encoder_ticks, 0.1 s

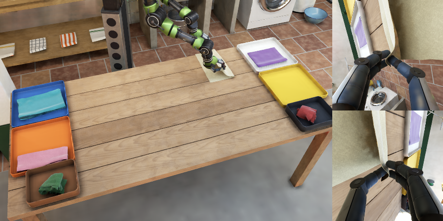R joints 14 12 61 8 -64 -42, 619 -268 85, 70 34 -63, 57 27 78, 0, tips 0 -8 145, 12 5 147, -12 6 147. L joints -36 5 70 -7 -66 34, 525 -20 84, 77 -6 -63, -63 5 -78, 0, tips 0 8 146, 12 -3 147, -12 -4 148. Torso joints 835. Base. Camera 432 -1848 1393, -8 67 -74, 99 11 0
2204,2187,2739,2135,1314,1568,0,0,-8,145,12,5,147,-12,6,147,1635,2103,2845,1973,1301,2437,0,0,8,146,12,-3,147,-12,-4,148,835,0,0,2048

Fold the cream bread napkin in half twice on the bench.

2221,2173,2727,2110,1305,1559,0,0,0,142,12,-1,144,-12,-1,144,1609,2110,2803,1995,1300,2457,0,0,-2,141,12,5,143,-12,5,144,835,0,0,2048
